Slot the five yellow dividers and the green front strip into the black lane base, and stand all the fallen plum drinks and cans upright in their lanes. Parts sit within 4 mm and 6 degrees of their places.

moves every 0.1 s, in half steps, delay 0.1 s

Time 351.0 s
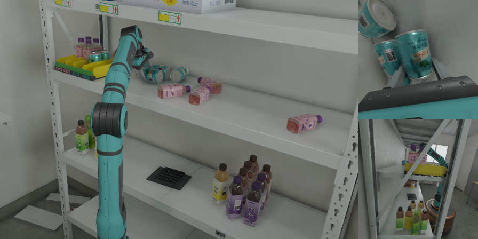C524 R469625677532589533460544420065

R503454495505510497500
R504450491510516494500
R506454491512520493500
R504464491512518494500
R504478493507512496500
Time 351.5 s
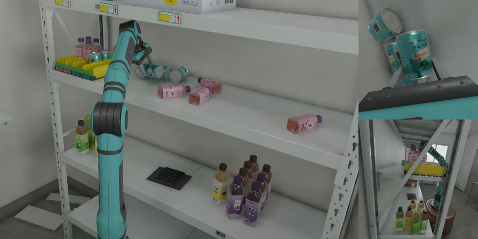C524 R469617676536587534455548425065

hold
hold
hold
R501488494505508497500
R504478493509516496500
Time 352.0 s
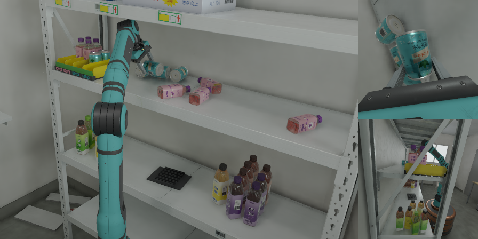C524 R470615676539585534452551429065

R506466491518528494500
R504462491524536493500
R495466495527542492500
R482474498528544494500
R465484502528546494500
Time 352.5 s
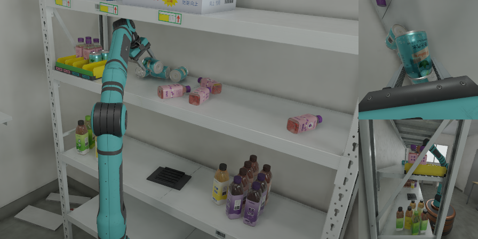C524 R470610675549580535441560446065

R450492503528544496500
R430498500529542499500
R414502499529538500500
R391500493530536503500
R372496487531534507500
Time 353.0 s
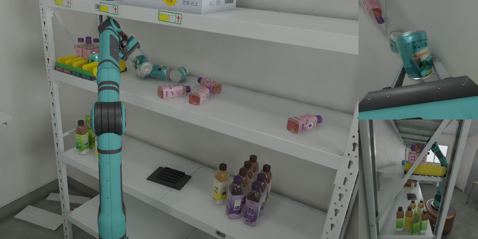C524 R459609676561571533430569481065

R355488481534532512500
R348482475535528516500
R345476468537526519500
R348474463538524523500
R355478462535522525500
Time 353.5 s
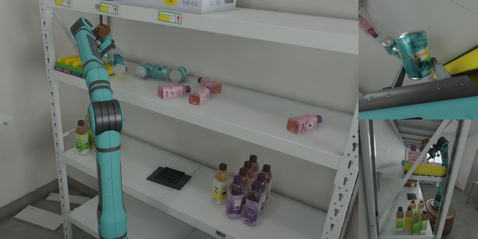C524 R429607672563568536424563515065

R364484468533518524500
R372492479531516524500
R378496488530514523500
R378496496533512526500
R374494502537512527500
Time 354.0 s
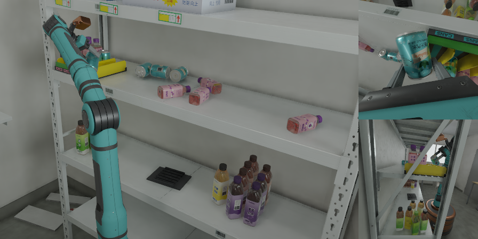C524 R400604667557568545418542540065

R373492506541510528500
R377490509543510528500
R395486509539508525500
R418482510534506520500
R450484513526502510500
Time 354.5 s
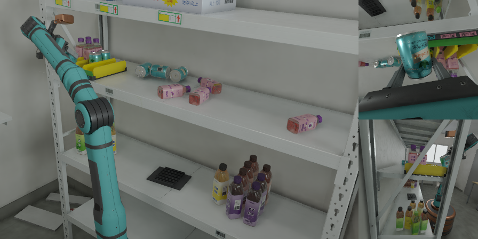C524 R375603668549564560417512555065

R476486515522500503500
R494490509515498499500
hold
hold
hold
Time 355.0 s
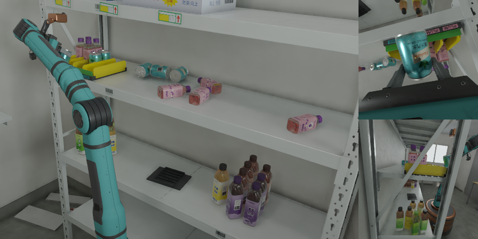C524 R368601671546556568417500556065

hold
hold
hold
R503496497500502500500
hold
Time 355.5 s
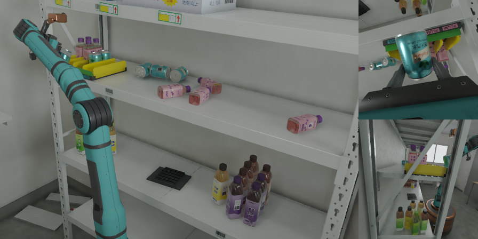C524 R368601671546556569417500556065

hold
R503496497
R503496497
hold
hold
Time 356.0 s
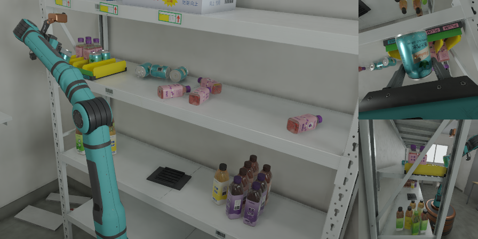C524 R368601671547556568417500556065

R505496503505506495500
R510494509510514490500
R518494519516526483500
R525492524519532478500
R530492530522538474500
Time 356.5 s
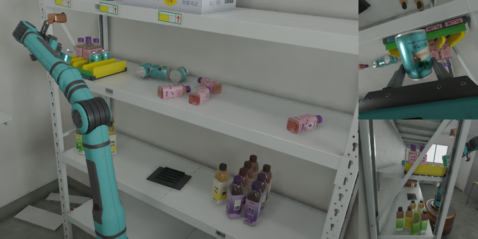C524 R370601673554551567421501562065

R532492532525540473500
R535492535525540473500
R536492539524538475500
R540494548519532478500
R544496557516526483500
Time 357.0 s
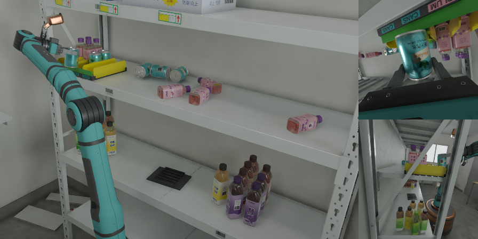C524 R376600680578528556441502581065

R548498560509516488500
R546500558506508493500
R535510545
R524522530
R510528517
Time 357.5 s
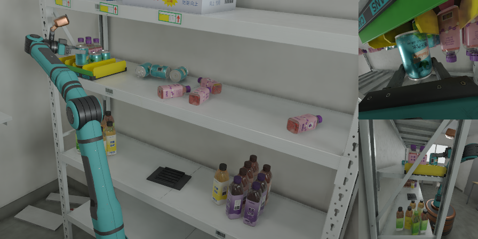C524 R385601693586518548452500588065

R504532509
R501534502
R500536498
R501532496
R503524497
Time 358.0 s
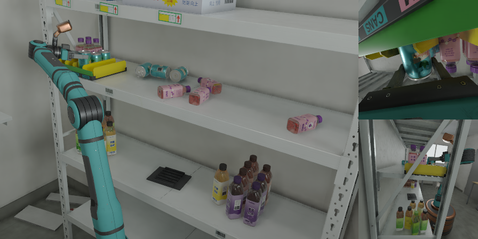C524 R386608696586517548452500587065

R503514497
hold
hold
hold
R501498496500500502514
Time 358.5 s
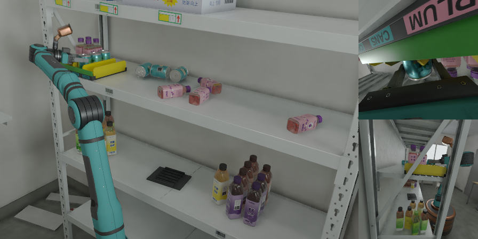C524 R386612696586517548451500587065

R501498496500500502505
hold
hold
R497490495
R490476490
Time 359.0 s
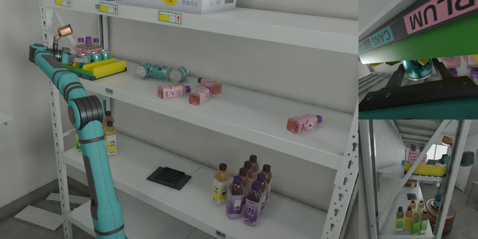C524 R386612696586518548451500587070

R481460485
R474446480
R473444482499500498500
R481450483497500497500
R500462492491498494500
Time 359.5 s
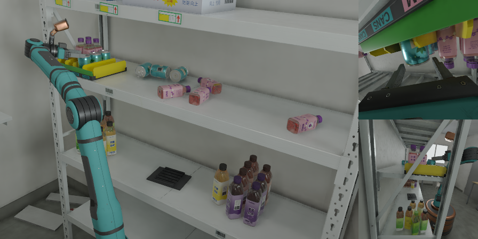C524 R382605693586518548451500587070

R524472503484498490500
R548474513476496486500
R568476518469496485500
R578474518463496483500
R586474518461494483500
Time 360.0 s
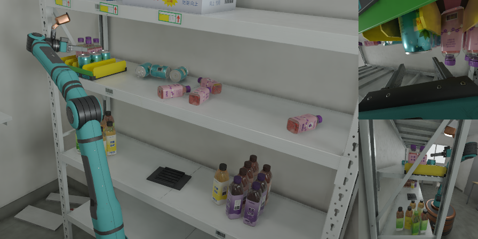C524 R387599695586518547450515586070

R592476517457494482500
R604476514453492483500
R611478509446490483500
R616482506440488484500
R614492504435486487500
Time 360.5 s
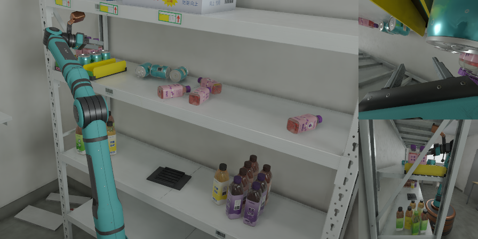C524 R407594699587522544451548572070

R610500503433484489500
R607508500430480490500
R601516499430478492500
R598520494432474492500
R597520488433472495500
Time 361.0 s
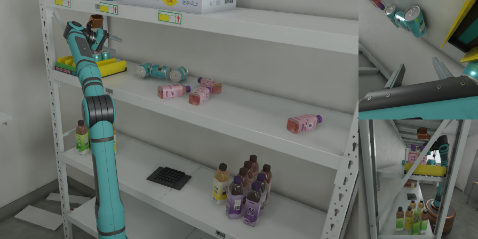C524 R430595700584535540451580533070

R596516485433468495500
R594512485435466497500
R590510484435464497500
R587510477439460498500
R580510473441458499500
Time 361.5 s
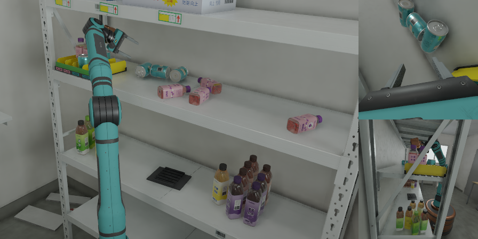C524 R450599699577551537453586480070

R573508470444456501500
R563506469450456505500
R554508471457460507500
R541508475468466507500
R526504477476474507500
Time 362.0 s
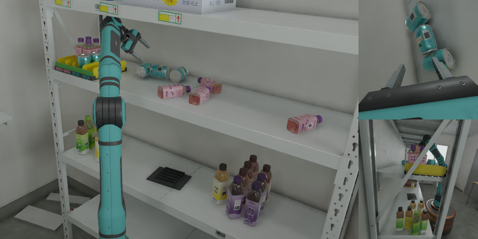C524 R465602693565566536466569436070

R514502483485482505500
hold
hold
hold
hold
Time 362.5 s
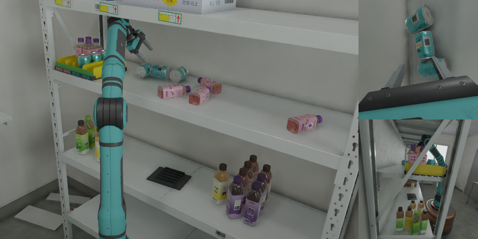C524 R468603691559572536474560424070

R506510499494500507515
R512524503487500513500
R521536507481500518500
R523540507479500522500
R525540508478500524500
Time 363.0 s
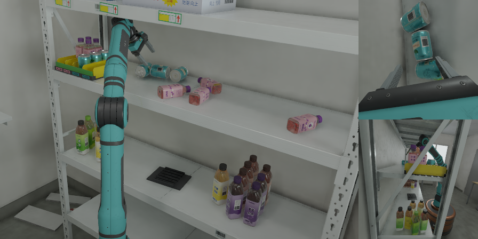C524 R470607692553579531470552420085

R523542507476500523500
R523542507476500523500
R521540505476500523500
R521540505479502522500
R519540506479502520500
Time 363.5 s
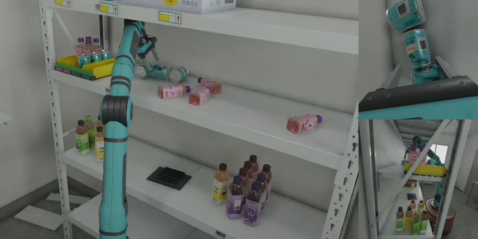C524 R475616694539591517463532413085

R517540506482500516500
R514538503485500513500
R513534499490500510500
R511528496
R507518496
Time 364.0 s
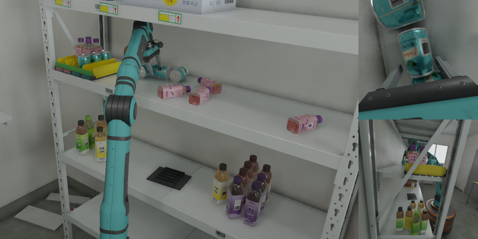C524 R478625696529595506460518410085

hold
hold
hold
R501498496500500500460
R501498496500500500460
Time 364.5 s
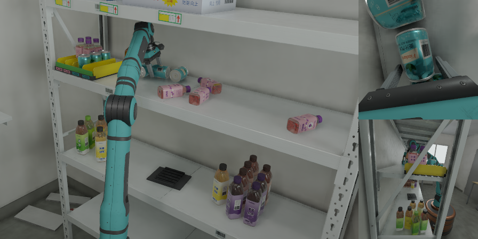C524 R478627695529596505460517410085

R501498496500500500460
R503498497500500500490
R501496496500500500490
R501486496500500500490
R501474494502502500500
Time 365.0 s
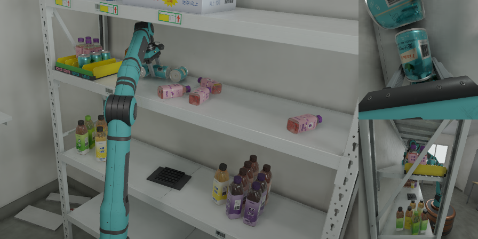C524 R478627695529596505460517410065

R506460493507508496500
R510454490510514490500
R513452489515518487500
R513458489515518487500
R510470490512514491500
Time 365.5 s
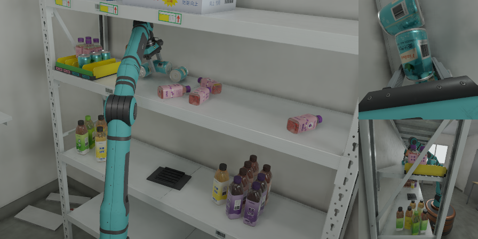C524 R480620694534594509454524415065

hold
hold
hold
hold
hold
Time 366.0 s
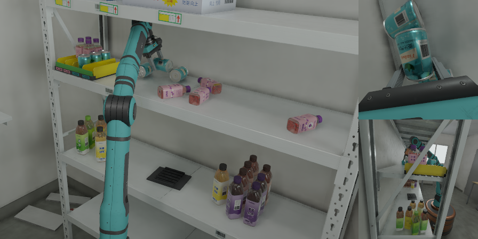C524 R481617694537592511451529418065

hold
R503486495505506495500
R507474489512514491500
R509462486522524485500
R511456486529532482500
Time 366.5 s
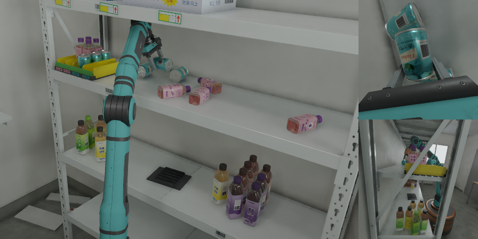C524 R481615693540591513448534422065

R509458490535536481500
R500460492537536482500
R488466491541536483500
R476470488543538483500
R460468478545538484500
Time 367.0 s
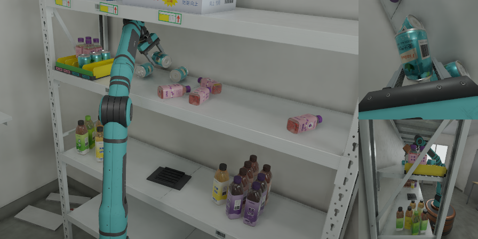C524 R481608692555580522436558449065

R446468469547538484500
R427472459544532486500
R410480453540526489500
R394496453536516496500
R378508458534510504500
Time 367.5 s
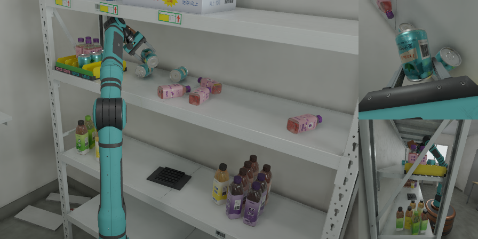C524 R467603685569566530434574487065

R361516460534502514500
R345516458536498523500
R338508454538494531500
R339498449540494538500
R344494439540492542500
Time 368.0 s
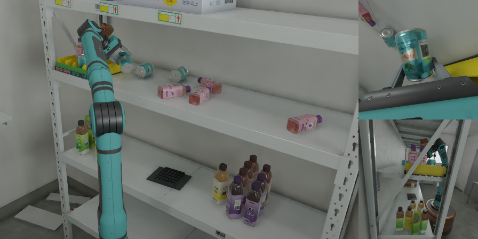C524 R437606677561564547425566507065

R349492432538492548500
R352494431536490549500
R353494435533488553500
R357490442531488552500
R364484450527486551500
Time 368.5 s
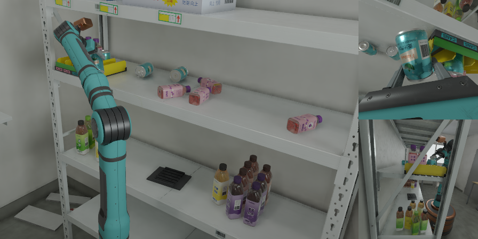C524 R405605664536565568407534517065

R386480459524488547500
R411480469520488539500
R444482485518490527500
R471486500517492516500
R489490504512494509500
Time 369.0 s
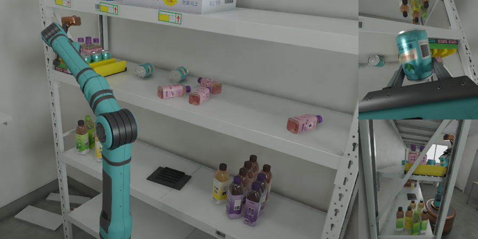C524 R385602657512559580401503513065

hold
R500494498
hold
hold
R501496496
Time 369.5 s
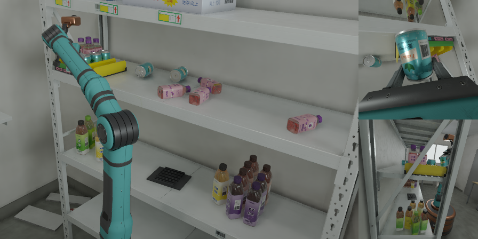C524 R384602658509556582401500511065

R502496500502496500500
R506494508506488501500
R510492519512478503500
R514492528518468504500
R515492534519460505500
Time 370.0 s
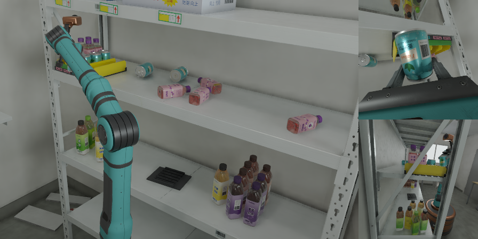C524 R385602661502553585400499503065

R514492536521456505500
R517492535521456505500
R517492535521460505500
R515492532519464505500
R515492532518468504500
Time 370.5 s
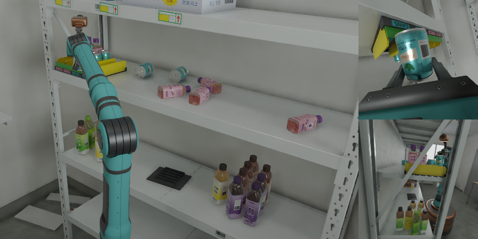C524 R387601669474541588404498473065

R517494533518472502500
R522496536516476504500
R531498544512480503500
R541500553508486502500
R551500563
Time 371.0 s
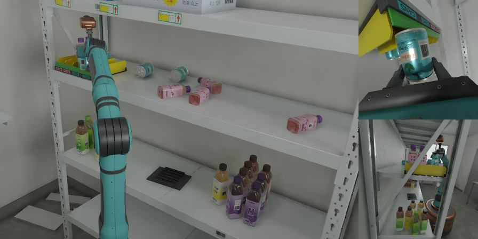C524 R391601677457531585411499455065

R557502573
R558500577
R557498581
R557496581
R558494579
